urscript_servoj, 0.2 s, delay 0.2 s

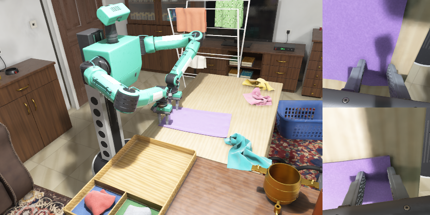R joints 89 29 -113 122 -104 70 1, 417 -80 796, 1 0 -100, -100 -9 -1, 38. L joints 95 29 -121 126 76 -65 13, 402 99 796, 0 0 -100, -100 -9 0, 37. Torso joints 586. Base. Camera 1065 -1219 1668, -43 75 -51, 88 46 -7
servoj([1.5585, 0.5050, -1.9798, 2.1356, -1.8223, 1.2291, 0.0162]) # right
rq_move(168) # right
servoj([1.6624, 0.5095, -2.1074, 2.1941, 1.3336, -1.1323, 0.2333]) # left
rq_move(169) # left
set_torso([0.586])
set_base([0.000, 0.000, 0.0000])

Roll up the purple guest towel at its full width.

servoj([1.5544, 0.5021, -1.9799, 2.1210, -1.8119, 1.2272, 0.0026]) # right
rq_move(191) # right
servoj([1.6565, 0.5094, -2.1082, 2.1840, 1.3327, -1.1296, 0.2338]) # left
rq_move(190) # left
set_base([0.000, 0.000, 0.0002])
